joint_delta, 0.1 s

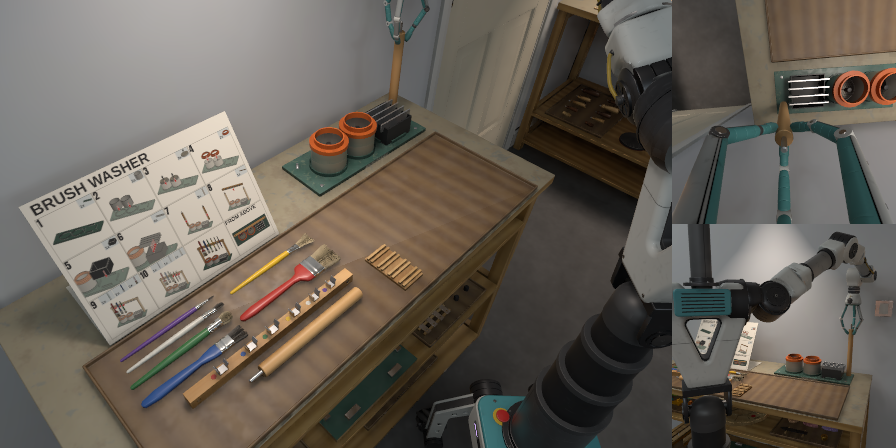R joints -22 127 -41 56 -18 70 113, 382 -780 252, 1 0 -100, 98 20 1, 20, tips 0 -17 199, 14 8 199, -14 8 199. Torso joints 383. Base. Camera 532 498 851, 0 -70 -72, -100 -2 2

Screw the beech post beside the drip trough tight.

R479523465511561489724485t500509497i486494495m512491495 B500500500
